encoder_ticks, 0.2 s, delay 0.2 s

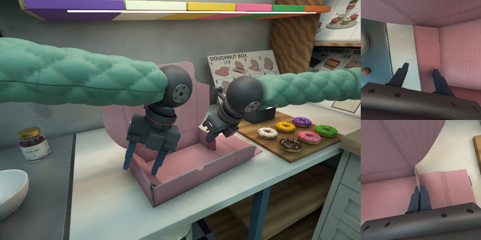R joints 79 57 -83 135 -128 84 -105, 662 -190 45, 55 3 -83, 6 -100 0, 2. L joints 106 29 -106 122 88 -99 69, 620 63 70, 16 38 -91, -34 -84 -42, 59. Torso joints 569. Base. Camera 246 169 354, 78 -47 -40, -53 -85 -4
2947,2692,1109,3580,586,3000,854,2,3249,2374,844,3438,3050,924,2838,59,569,0,0,2048

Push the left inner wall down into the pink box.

2951,2692,1111,3580,591,3004,855,0,3274,2358,824,3465,2993,919,2743,62,564,0,0,2048
